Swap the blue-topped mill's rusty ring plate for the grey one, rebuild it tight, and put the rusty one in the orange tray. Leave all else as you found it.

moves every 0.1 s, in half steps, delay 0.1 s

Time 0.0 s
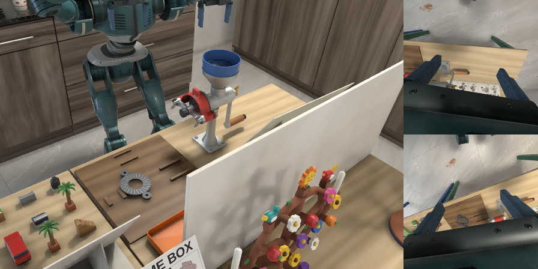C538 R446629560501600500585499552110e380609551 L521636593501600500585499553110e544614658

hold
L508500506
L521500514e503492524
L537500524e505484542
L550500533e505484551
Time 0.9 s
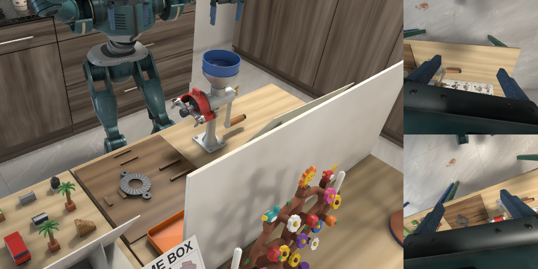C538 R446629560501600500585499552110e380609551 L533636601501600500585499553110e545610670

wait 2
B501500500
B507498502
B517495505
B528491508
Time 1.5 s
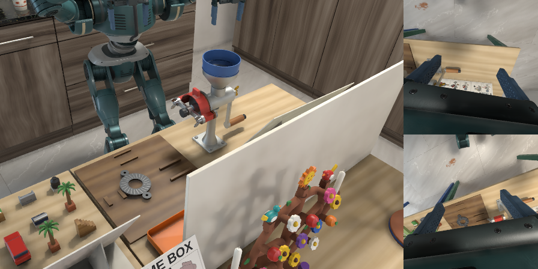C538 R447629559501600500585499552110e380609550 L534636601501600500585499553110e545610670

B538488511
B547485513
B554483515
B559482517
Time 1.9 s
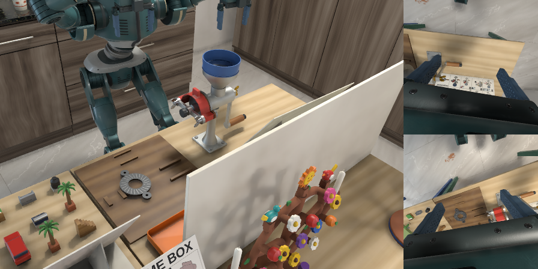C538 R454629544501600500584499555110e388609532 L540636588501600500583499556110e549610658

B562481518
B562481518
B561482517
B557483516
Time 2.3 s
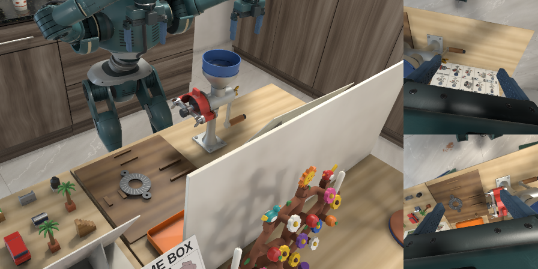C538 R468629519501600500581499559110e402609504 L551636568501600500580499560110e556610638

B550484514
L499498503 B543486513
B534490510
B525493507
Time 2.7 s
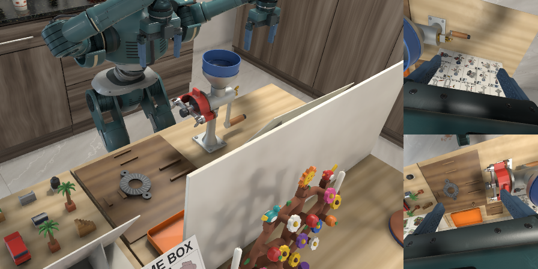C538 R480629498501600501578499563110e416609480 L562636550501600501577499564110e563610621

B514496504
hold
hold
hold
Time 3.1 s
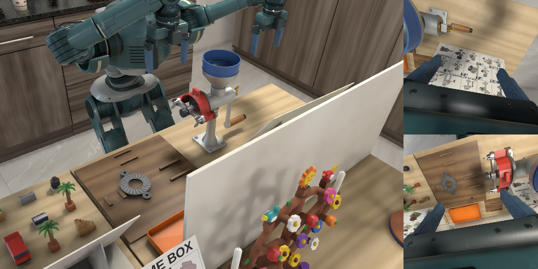C538 R485629492501600501577499564110e420609473 L565636545501600501576499565110e566610615

hold
hold
hold
hold
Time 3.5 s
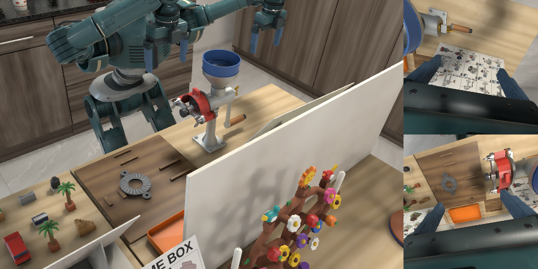C538 R484629492501600500577499564110e420609473 L565636546501600500576499565110e566610616

R500510500510510499460e489500497
R499520503520522498460e474500496
R497532503533534498460e460504494
R497540503543544497460e453522485
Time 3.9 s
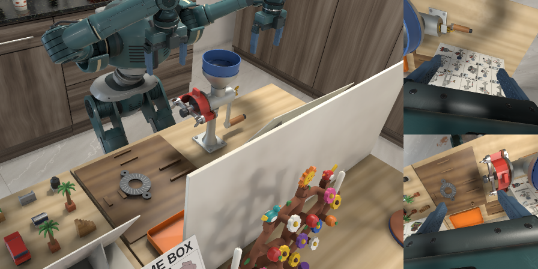C538 R484632493502599511584492554096e417609473 L565636546501600500576499565110e566610616

R498544501549552495460e449544478
R501546502551552495461e447556477
R501546502551554497500e443562480
R500542500549554497500e441566485
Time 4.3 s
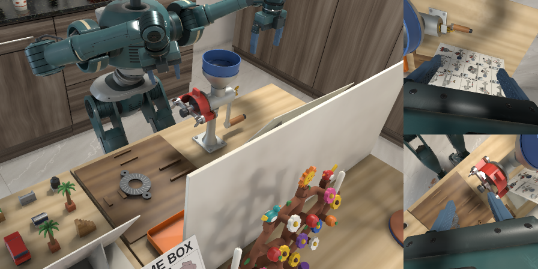C538 R484642493516588544596476512060e406617469 L565636546501600500576499565110e566610616

R502542499551552495500e434566491
R503540497551552495500e429560499
R503540495549552497500e429550507
R505540494551552497500
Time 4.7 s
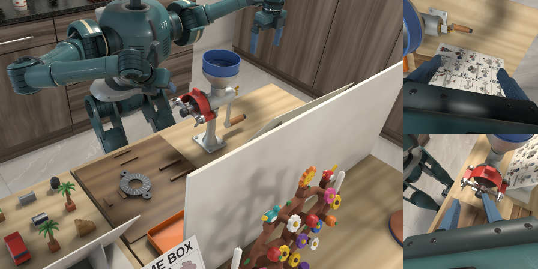C538 R485651492541566563591478464043e392631467 L565636546501600500576499565110e566610616

R504536492549550495500
R503534491543546497500
R502526493532536496500
R501516496520524498500
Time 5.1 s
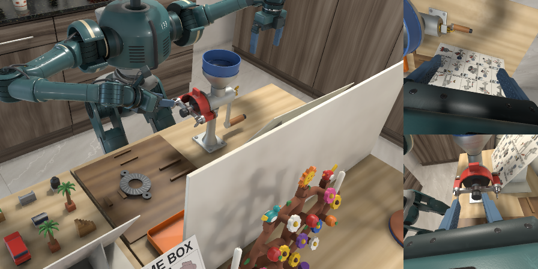C538 R486659490566542562570496429043e378641470 L565636546501600500576499565110e566610616

R501508497510510499500
hold
R500500500500500500500
hold
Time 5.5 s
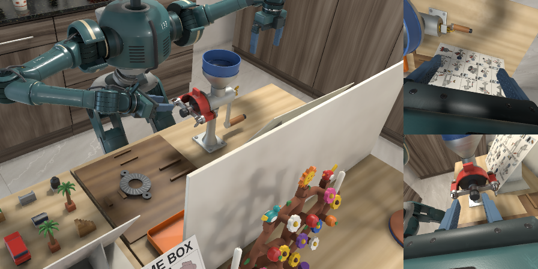C538 R486660489571537560565500424043e374643472 L565636546501600500576499565110e566610616

R503498503501500497500
R521498514509500489500
R541496531518500478500
R563494547528500468500
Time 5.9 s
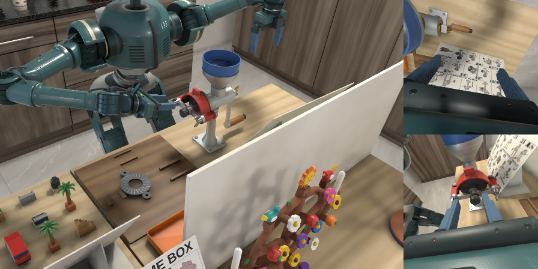C538 R489660492573530561565500424043e374644472 L565636546501600500576499565110e566610616

R577490558532502463500
R574492556525502471500e562550483
R562496550512502484500e557530487
R549498541504502492500
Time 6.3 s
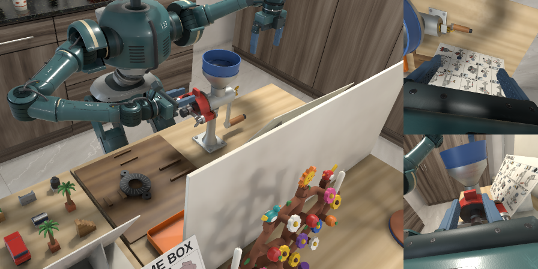C538 R505659503577502564564500423043e386654468 L565636546501600501576499565110e566610616

R535498531
R517500516
R506500505
hold
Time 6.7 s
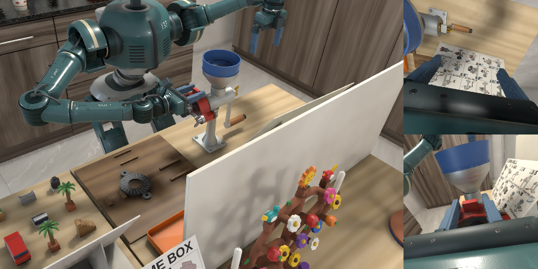C538 R511659509577500563563499423043e394657466 L565636546501600500576499565110e566610616

hold
R497502499
R497504499
hold
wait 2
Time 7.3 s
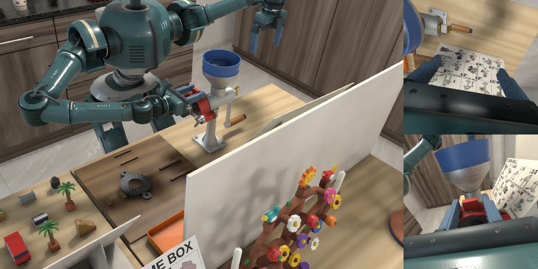C538 R511659508577500563563500423043e393657467 L565636546501600500576499565110e566610616

R500500500500500500493
hold
hold
R500500500500500500493
hold
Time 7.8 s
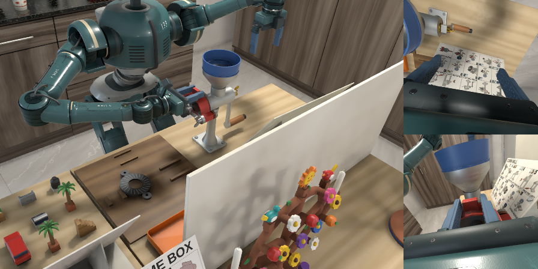C538 R511659508577500563563499423036e393657467 L565636546501600500576499565110e566610616

R500500500500500500493
hold
hold
R500490500
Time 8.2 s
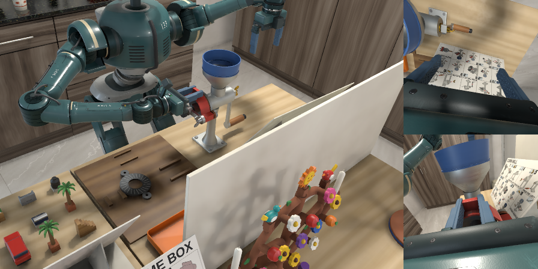C538 R511659508577500563563500423027e393657467 L565636546501600500576499565110e566610616

R500472500500500500493
R497454497500500500504
R494442494
R472454477
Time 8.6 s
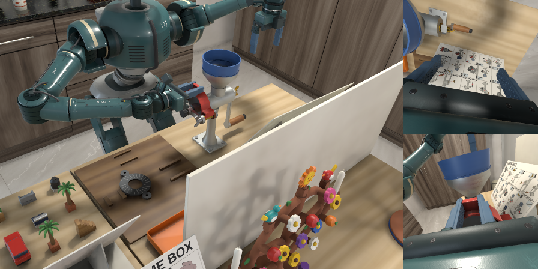C538 R511654508577500563563500423027e393654466 L565636546501600500576499565110e566610616

R440478450
R414500433496498501500e422488524
R403516430488494502500e421482529
R402536442468488504500
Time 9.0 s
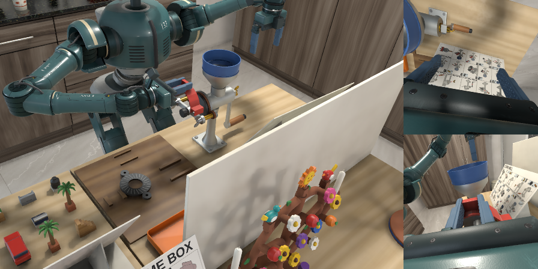C538 R499648499577501564564499423027e381650469 L565636546501600500576499565110e566610616

R405556463445482505500
R406570475429478507500
R410574480423476507500
R410576480421472508500
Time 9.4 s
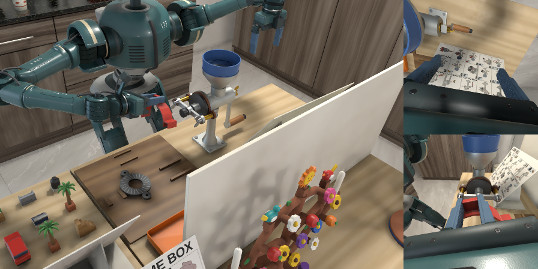C538 R478658489569527567572475435027e368646475 L565636546501600500576499565110e566610616

R410574480426468511500
R407574479429462514500
R408572481431458515500
R410570480434452518500
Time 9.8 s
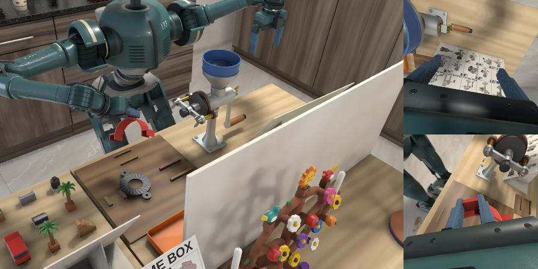C538 R458674485552566554585454475027e359644482 L565636546501600500576499565110e566610616

R412568481438450522500
R414566481443446524500
R414564481446444527500
R421566483450448526500
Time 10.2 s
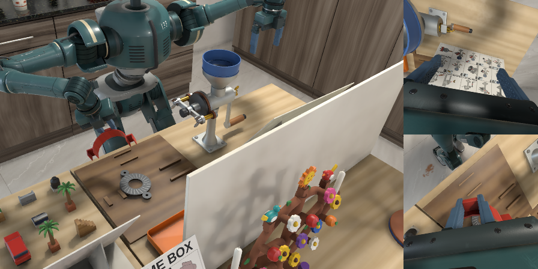C538 R438689482524593530591468528027e353644487 L565636546501600500576499565110e566610616

R433576485455454524500
R453584490468466518500
R477586495486484509500
R493574498496494501500
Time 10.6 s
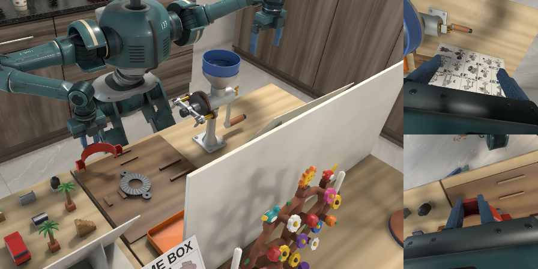C538 R424706478501600502578498562027e350644491 L565636546501600500576499565110e566610616

R500550500
R503528501
hold
R500502500
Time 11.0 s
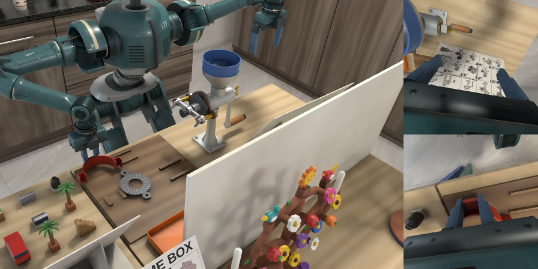C538 R423719478500600500577500564027e351645489 L565636546501600500576499565110e566610616

hold
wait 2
R500504500
R500506500
R500506500
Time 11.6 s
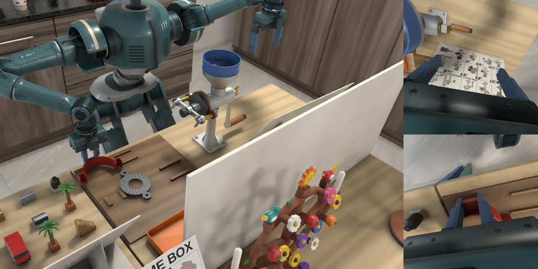C538 R423719478500600500577500564027e351645489 L565636546501600500576499565110e566610616

R500506500
R500508500
R500508500
R498508501
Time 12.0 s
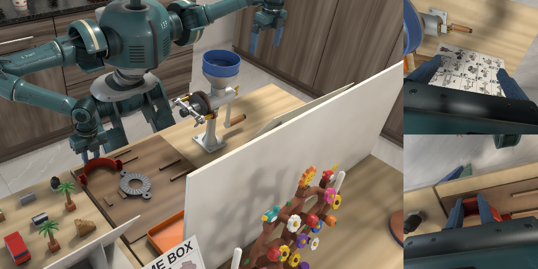C538 R423721478500600500577500564027e351645489 L565636546501600500576499565110e566610616

R500500500500500500500
R498500501501500502500
hold
hold
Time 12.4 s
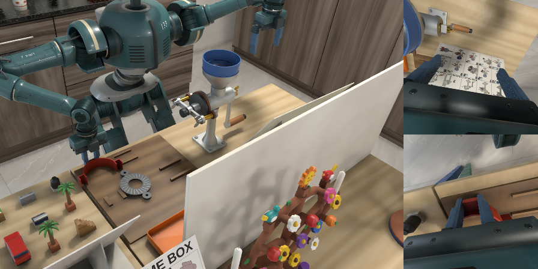C538 R423721478501600500577499564027e351645489 L565636546501600500576499565110e566610616

hold
hold
R500500500500500500514
R498500501501500502507
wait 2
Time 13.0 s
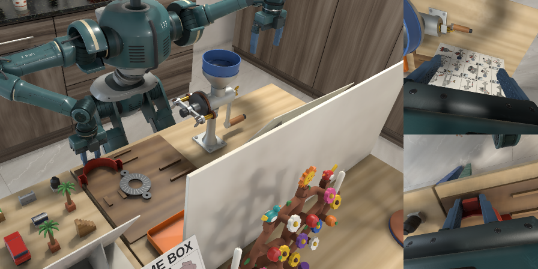C538 R423721478500600500577499564034e351645489 L565636546501600500576499565110e566610616

hold
R500482500
R500458500
R503426501502506499500
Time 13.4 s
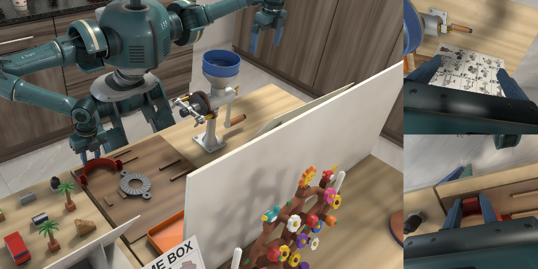C538 R423719478500600500577500564034e351645489 L565636546501600500576499565110e566610616

R505404503505516503500
R513420508516536505500
R524452518527558506500
R531476520531570507500
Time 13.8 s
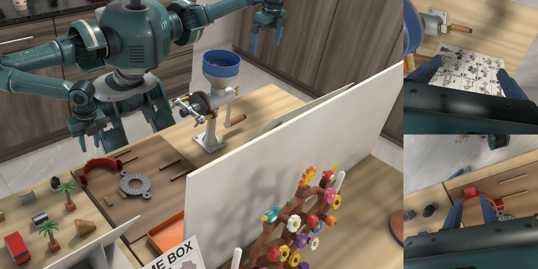C538 R424702479499600506585497553034e351644489 L565636546501600500576499565110e566610616

R531486520531572507500
R531488520531572507500
R533488519531572507500
R536488520533572506500
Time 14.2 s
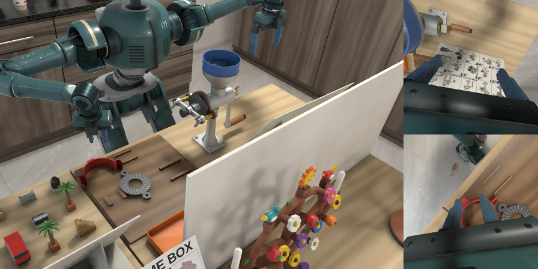C538 R431697484504595530600496501034e356645484 L565636546501600500576499565110e566610616

R537488518533572506500
R536486516533570511500
R537486518533570513500
R537486518536568516500
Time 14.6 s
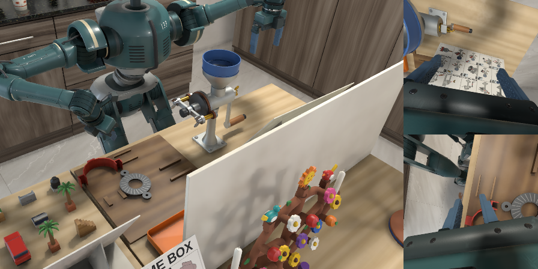C538 R439694488519586547585509449034e357646484 L565636546501600500576499565110e566610616

R537484518538568520500
R539484517541564523500
R539484517543560524500
R537486518544556528500
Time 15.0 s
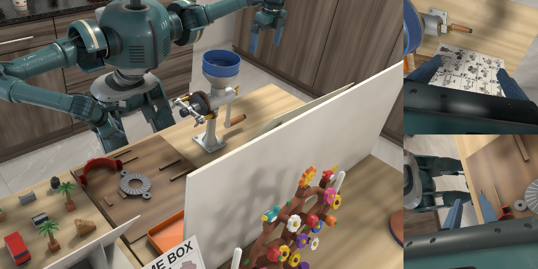C538 R448691491534574558547539421034e357646483 L565636546501600500576499565110e566610616

R538484520547556531500e511500488
R539484519550552533500e513498488
R539482517554548531500
R538482520557544535500
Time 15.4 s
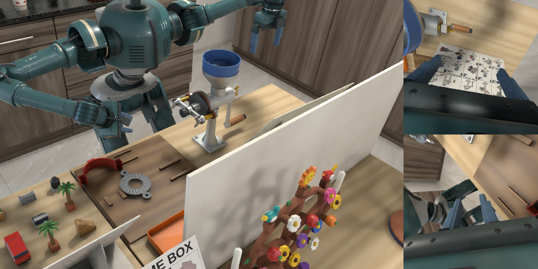C538 R456687495544561566503573431034e360647481 L565636546501600500576499565110e566610616

R536482520559540536500
R537482518561534533500
R537482518561532533500
R537482518563532535500
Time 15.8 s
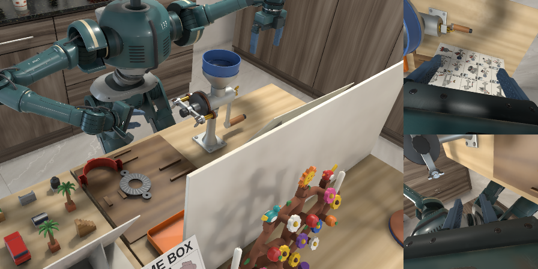C538 R464683499552541575466590475034e364649478 L565636546501600500576499565110e566610616

R537482518563530535500
R538480515565530534500
R538480515563530533500
R540482515565530532500
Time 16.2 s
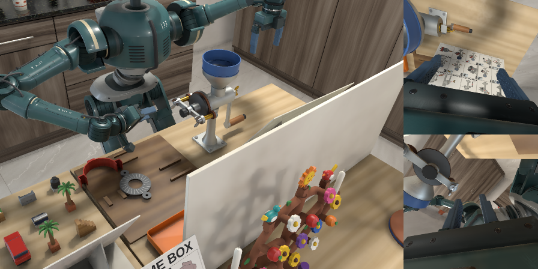C538 R473679503562518576443577528034e367652476 L565636546501600500576499565110e566610616

R542482514563528533500
R550486524550522526500e518508490
R556492537530516516500e531512484
R552496538515508508500e536516482
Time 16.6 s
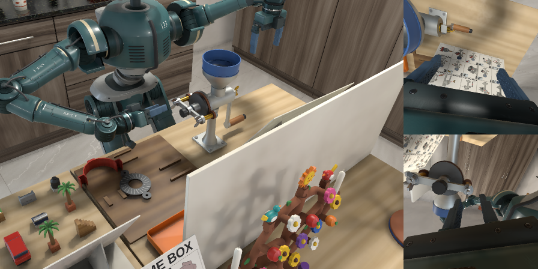C538 R483676507575502567439541568034e369654475 L565636546501600500576499565110e566610616

R539498532e533516485
R521498519e520508492
Re506504498
hold
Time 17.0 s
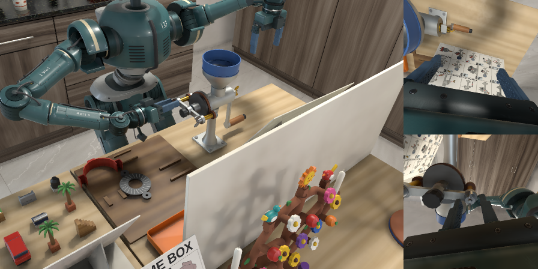C538 R491676513577500564440534572034e376657472 L565636546501600500576499565110e566610616

hold
R502500499500500500466
hold
R500500500
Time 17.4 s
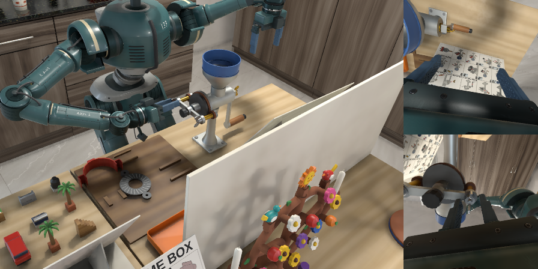C538 R491676513577500564440534572030e376658472 L565636546501600500576499565110e566610616

hold
R500500500497500499500
R499504498478500482500
R501508497451500459500
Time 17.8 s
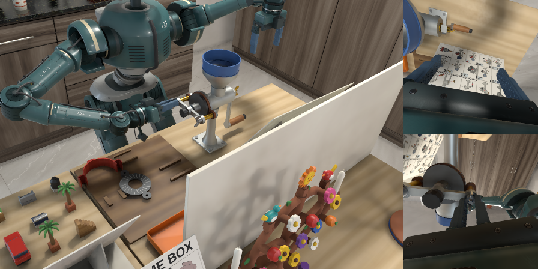C538 R491676513577500564440534572017e376658472 L565636546501600500576499565110e566610616

R501508496433502441500
R503506495420502433500
R503506495415502430500e495516506
R504504492418504431500
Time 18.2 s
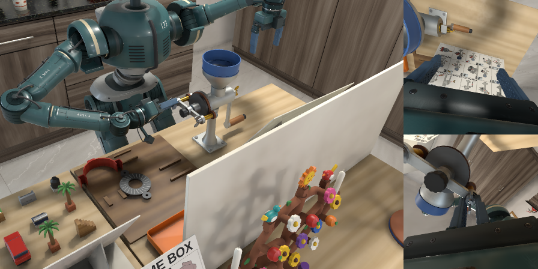C538 R491676514576499565464582544017e376662474 L565636546501600500576499565110e566610616

R504502492443504453500
R504502492478504482500
hold
hold
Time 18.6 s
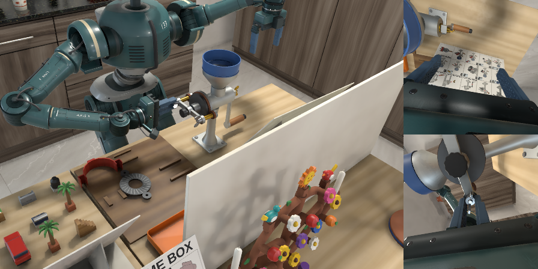C538 R491676514576500565495600506017e375664474 L565636546501600500576499565110e566610616

R500500500500500500500
hold
hold
hold
R502500499500500500533
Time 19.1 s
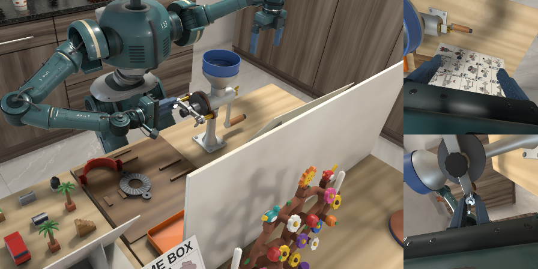C538 R491676514576500565496600506017e375664474 L565636546501600500576499565110e566610616

hold
hold
hold
hold
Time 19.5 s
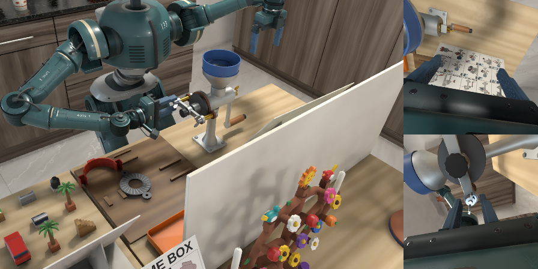C538 R491676514576500565496600506039e375664474 L565636546501600500576499565110e566610616

hold
R497502497
R493512490500502500500
R486520488500504500500
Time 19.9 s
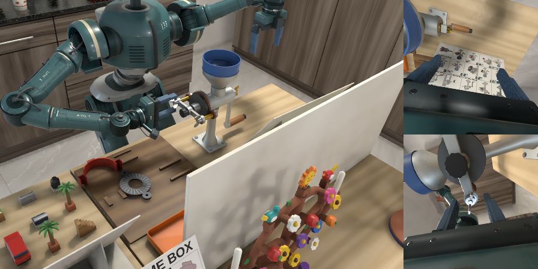C538 R491676514576500565496600506050e375664475 L565636546501600500576499565110e566610616

R478516505506502505500
R474512525509500510500
R479518526512500511500
R484526517513500508500
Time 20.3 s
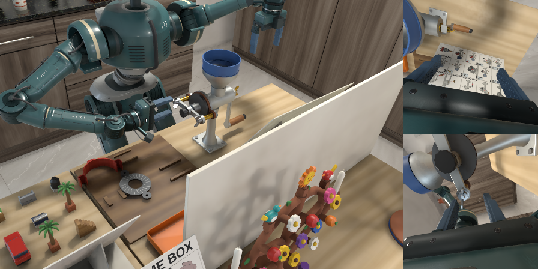C538 R487680514577500563492599509050e371664477 L565636546501600500576499565110e566610616

R495534506512500511500
R505534494512498511500
R516528483512500511500
R521520474512500511500
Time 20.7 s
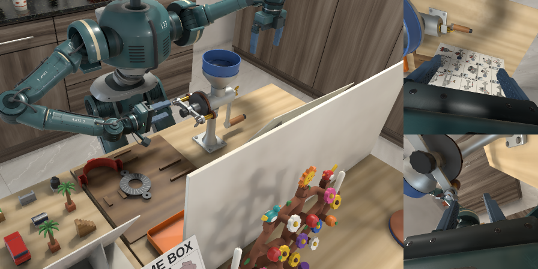C538 R486686516577500564485597519050e371666477 L565636546501600500576499565110e566610616

R524506469512500511500
R525492471512500511500
R517478482512500511500
R508470491512502511500
